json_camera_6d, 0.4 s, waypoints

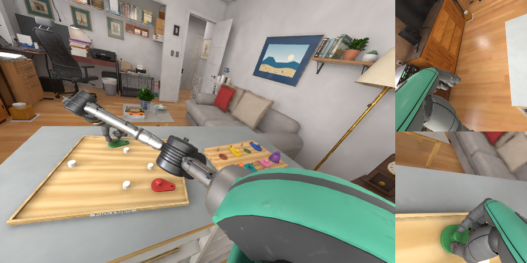R -364 38 579, -22 85 47, 38 -37 85, 6, tips 15 31 125, 15 61 126, 6 44 75, -10 40 66, -21 39 60. L -389 -6 -99, -21 86 47, 79 43 -43, 96, tips 15 12 123, 21 -106 124, 4 -106 125, -13 -107 122, -28 -104 102. Base. Head -55 20. Camera 415, 21 -86 -47
{"right": {"position": [-0.364, 0.038, 0.579], "rotation": [-0.899, -0.363, 0.246, 0.382, -0.374, 0.845], "gripper": 0.006, "thumb": [0.015, 0.031, 0.125], "index": [0.015, 0.061, 0.126], "middle": [0.006, 0.044, 0.075], "ring": [-0.010, 0.040, 0.066], "little": [-0.021, 0.039, 0.060]}, "left": {"position": [-0.389, -0.006, -0.099], "rotation": [0.570, -0.285, 0.771, 0.794, 0.431, -0.428], "gripper": 0.096, "thumb": [0.015, 0.012, 0.123], "index": [0.021, -0.106, 0.124], "middle": [0.004, -0.106, 0.125], "ring": [-0.013, -0.107, 0.122], "little": [-0.028, -0.104, 0.102]}, "base": [0.000, 0.000, 0.000], "head": [-0.964, 0.354]}

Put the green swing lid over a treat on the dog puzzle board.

{"right": {"position": [-0.360, 0.026, 0.573], "rotation": [-0.899, -0.363, 0.246, 0.382, -0.374, 0.845], "gripper": 0.000, "thumb": [0.016, 0.041, 0.121], "index": [0.017, 0.051, 0.122], "middle": [0.006, 0.044, 0.070], "ring": [-0.010, 0.040, 0.061], "little": [-0.021, 0.039, 0.056]}, "left": {"position": [-0.389, -0.006, -0.099], "rotation": [0.570, -0.285, 0.771, 0.794, 0.431, -0.428], "gripper": 0.096, "thumb": [0.015, 0.012, 0.123], "index": [0.021, -0.106, 0.124], "middle": [0.004, -0.106, 0.125], "ring": [-0.013, -0.107, 0.122], "little": [-0.028, -0.104, 0.102]}, "base": [0.000, 0.000, 0.000], "head": [-0.963, 0.354]}
